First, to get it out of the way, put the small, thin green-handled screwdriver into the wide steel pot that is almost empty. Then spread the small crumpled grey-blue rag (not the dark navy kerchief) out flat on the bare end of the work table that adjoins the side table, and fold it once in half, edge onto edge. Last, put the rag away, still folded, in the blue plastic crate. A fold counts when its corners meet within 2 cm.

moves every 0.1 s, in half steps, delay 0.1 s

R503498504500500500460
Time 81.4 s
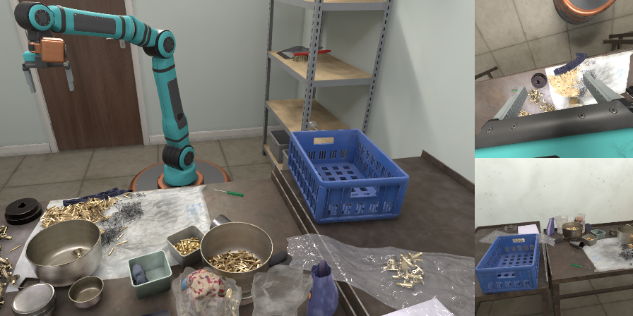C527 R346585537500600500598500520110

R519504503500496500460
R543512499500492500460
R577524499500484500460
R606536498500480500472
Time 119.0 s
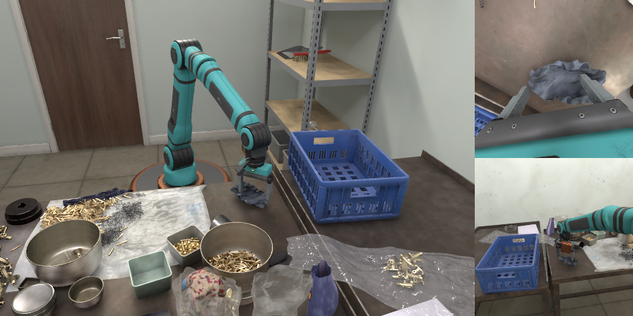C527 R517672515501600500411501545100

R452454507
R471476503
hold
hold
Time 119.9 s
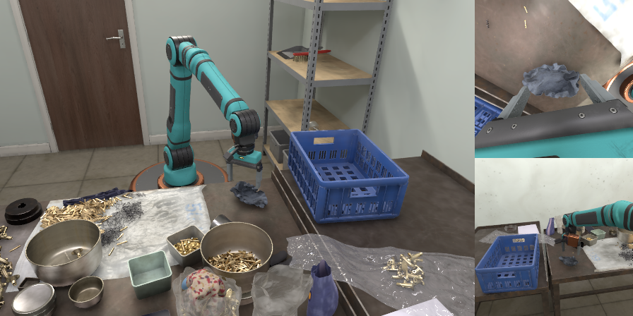C527 R509663516500600500411500545100

R520532540503534504460
R524550546503538504460
R518558536503530504460
R510564521502516501461
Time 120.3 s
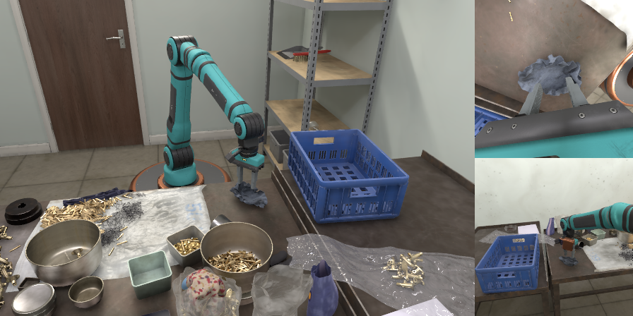C527 R512668521498600501419498558037

R504568509
R500564504
R498554504
R496536503
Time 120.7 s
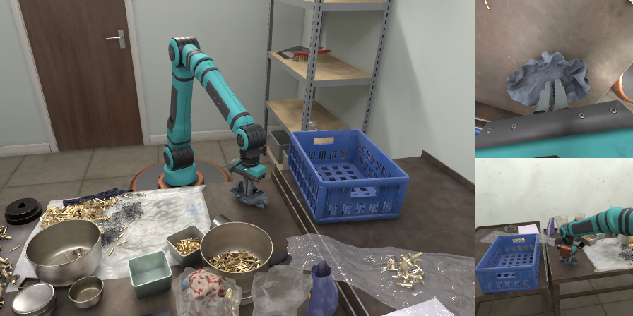C527 R513680522498600502422497562006

hold
hold
hold
hold
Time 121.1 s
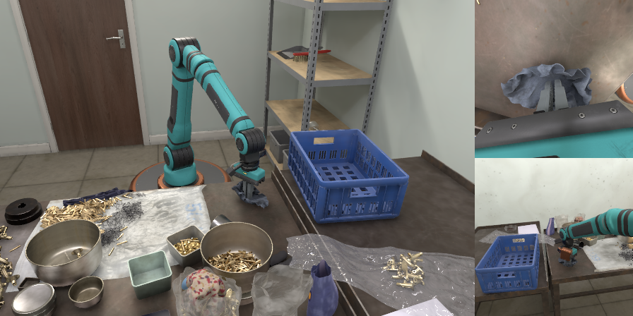C527 R513682523498600502422498562006

hold
R471504517500500500540
R446504531498500499540
R432504537498500499540
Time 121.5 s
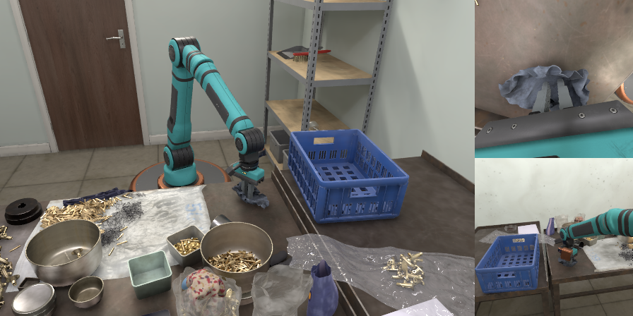C527 R511682524499600501422498562027

R437504531498500499540
R455504518500500500540
R470504505502500501527
hold
